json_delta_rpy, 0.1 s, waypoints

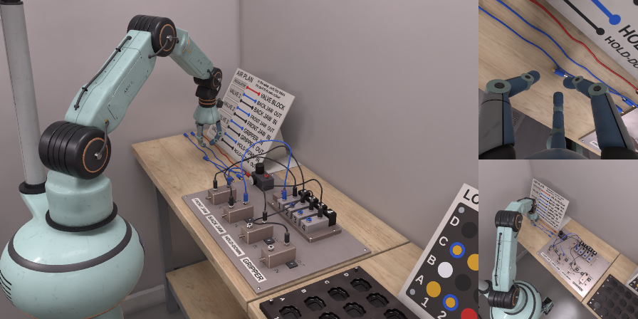R 537 318 69, 1 14 -99, -8 -99 -14, 35, tips 0 -41 147, 15 9 146, -15 9 146. Camera -279 -1015 755, 53 73 -44, 81 -59 -2

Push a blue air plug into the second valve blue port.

{"arm": {"position": {"x": 0.5, "y": -8.9, "z": -29.1}, "rotation": {"roll": -0.1, "pitch": 0.1, "yaw": -0.2}, "thumb": {"thumb_x": 0.0, "thumb_y": -0.3, "thumb_z": 0.0}, "index": {"index_x": -0.1, "index_y": -0.2, "index_z": 0.0}, "middle": {"middle_x": 0.2, "middle_y": 0.0, "middle_z": 0.0}}}
